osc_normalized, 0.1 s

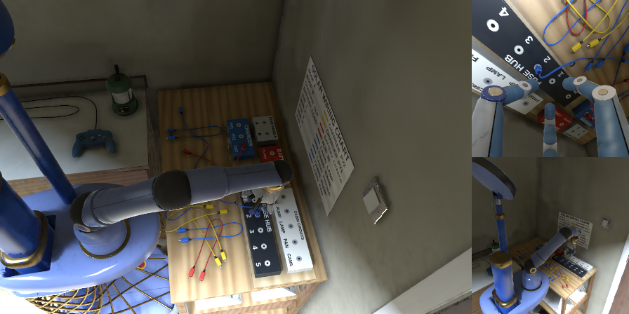R 565 50 941, -12 19 -97, -33 92 22, 41, tips 0 -28 146, 26 14 147, -25 14 146. Base. Camera 350 -536 2098, 12 55 -83, 99 -15 4

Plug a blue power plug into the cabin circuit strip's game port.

[-0.071, 0.063, 0.026, -0.062, -0.009, -0.172, 0.10, 0.000, 0.000, 0.000, 0.000, 0.000, 0.000, 0.000, 0.000, 0.000, 0.000, 0.000, 0.000]
